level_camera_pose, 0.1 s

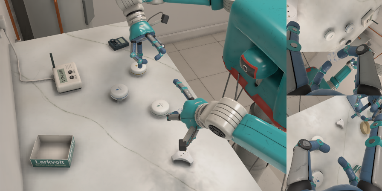R 24 625 795, 34 67 -66, -86 -6 -50, 27, tips 0 -21 111, 92 0 112, 0 20 111, -92 0 112. L 101 651 604, -35 64 68, -92 -10 -37, 21, tips 0 17 111, 85 0 116, 0 -17 111, -85 0 117. Camera 811, 0 70 72, 100 0 0
R506656449534567434414494450027t500500500i500500500m500500500r500500500 L525663401465564568408490463021t500500500i500500500m500500500r500500500

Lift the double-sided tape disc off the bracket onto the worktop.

R506658447535560428409504459028i503500496m500501500r497500496 L523663402466556575406481472007t500498498m500504498r499500500
